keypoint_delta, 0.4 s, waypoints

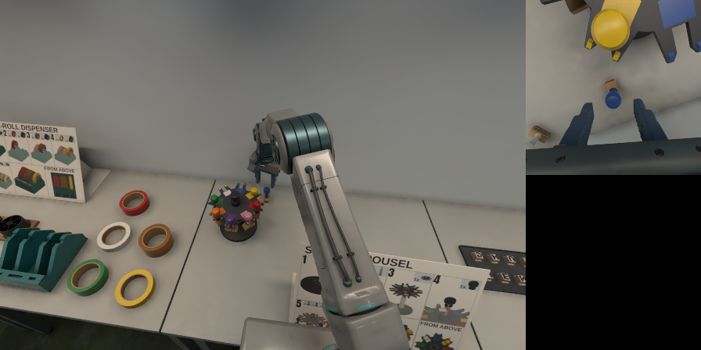R 10 700 650, 0 100 -1, -91 0 42, 50. Base. Camera 814, 0 71 70, 100 0 0

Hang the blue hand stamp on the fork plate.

R505525509502500502501500500 B500500500
